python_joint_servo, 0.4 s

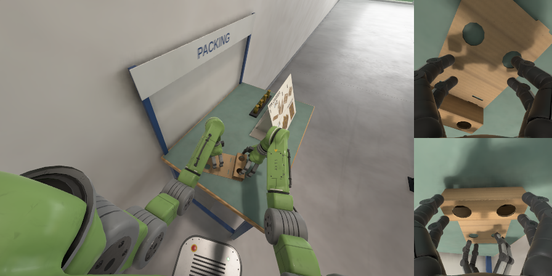R joints -5 0 50 59 148 134 -38, 536 -85 63, 1 29 -96, -100 3 0, 111, tips 18 -63 147, 18 63 147, -18 63 147, -18 -63 146. L joints -13 10 31 70 58 -142 -81, 537 84 42, 0 -5 -100, 87 50 -2, 79, tips 19 47 146, 18 -48 147, -18 -48 147, -18 48 147. Torso joints 754. Base. Head 14 50. Camera 109 19 746, 62 16 -77, 24 -97 0
right.servo_j([-0.086, -0.003, 0.875, 1.022, 2.585, 2.336, -0.661])
right.gripper.move(0.111)
right.move_thumb(0.018, -0.063, 0.147)
right.move_index(0.018, 0.063, 0.147)
right.move_middle(-0.018, 0.063, 0.147)
right.move_ring(-0.018, -0.063, 0.146)
left.servo_j([-0.222, 0.178, 0.537, 1.213, 1.009, -2.472, -1.419])
left.gripper.move(0.079)
left.move_thumb(0.019, 0.047, 0.146)
left.move_index(0.018, -0.048, 0.147)
left.move_middle(-0.018, -0.048, 0.147)
left.move_ring(-0.018, 0.048, 0.147)
torso.move(0.754)
base.move(0.000, 0.000, 0.000)
head.move(0.247, 0.878)

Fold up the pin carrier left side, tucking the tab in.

right.servo_j([-0.170, 0.014, 0.904, 0.982, 2.432, 2.364, -0.634])
right.move_index(0.018, 0.064, 0.147)
right.move_ring(-0.018, -0.064, 0.146)
left.servo_j([-0.161, 0.136, 0.606, 1.194, 1.039, -2.481, -1.216])
left.gripper.move(0.066)
left.move_thumb(0.019, 0.040, 0.141)
left.move_index(0.018, -0.039, 0.140)
left.move_middle(-0.018, -0.039, 0.141)
left.move_ring(-0.018, 0.039, 0.141)
